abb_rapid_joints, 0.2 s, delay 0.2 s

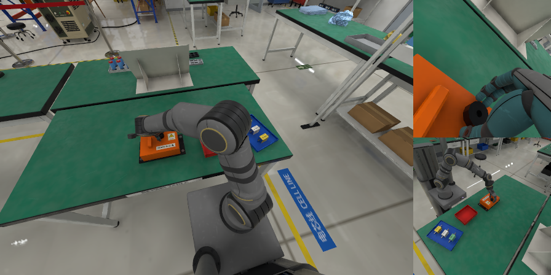R joints -24 23 21 104 -55 45 90, 461 264 74, -1 1 -100, 98 -18 -1, 39, tips 13 13 105, 18 65 105, 4 65 105. Torso joints 460. Base. Head -14 54. Camera 10 141 623, 57 -14 -81, -24 -97 0
MoveAbsJ [-23.8,22.6,21.4,103.5,-55.3,45.1,89.9], vmax, fine, tool0;
g_MoveTo 39.4;
Set_thumb [12.9,13.4,104.6];
Set_index [17.7,65.4,105.4];
Set_middle [3.9,65.3,105.1];
Set_torso [460.5];
Set_base [0.0,0.0,0.0];
Set_head [-14.1,54.4];

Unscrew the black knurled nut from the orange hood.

MoveAbsJ [-35.9,40.2,14.9,75.3,-44.2,83.6,122.7], vmax, fine, tool0;
g_MoveTo 31.4;
Set_thumb [12.9,19.9,104.6];
Set_index [17.8,59.5,105.4];
Set_middle [3.9,59.3,105.1];
Set_base [0.1,0.2,0.0];
Set_head [-14.0,54.3];
